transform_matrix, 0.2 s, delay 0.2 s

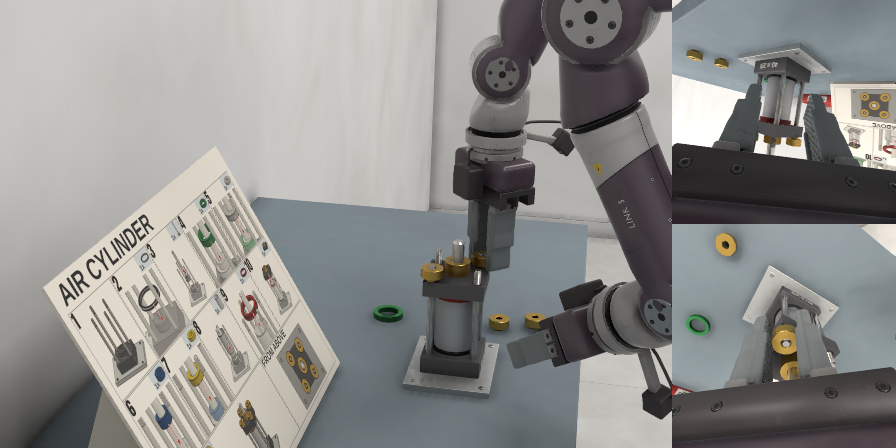R 454 -45 139, -1 1 -100, -76 65 1, 25. L 367 73 88, 66 -48 -57, 59 81 0, 42. Base. Camera 173 1162 633, 34 -87 -35, -93 -37 1
right matrix: -0.645 -0.764 -0.007 0.454 -0.764 0.645 0.005 -0.045 0.000 0.009 -1.000 0.139; gripper: 0.025
left matrix: -0.465 0.589 0.661 0.367 0.336 0.808 -0.484 0.073 -0.819 -0.003 -0.573 0.088; gripper: 0.042
base: 0.000 0.000 0.000

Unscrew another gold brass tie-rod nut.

right matrix: 0.255 -0.967 -0.003 0.464 -0.967 -0.255 0.001 -0.047 -0.002 0.003 -1.000 0.140; gripper: 0.000
left matrix: -0.465 0.589 0.661 0.367 0.335 0.808 -0.484 0.073 -0.819 -0.003 -0.573 0.088
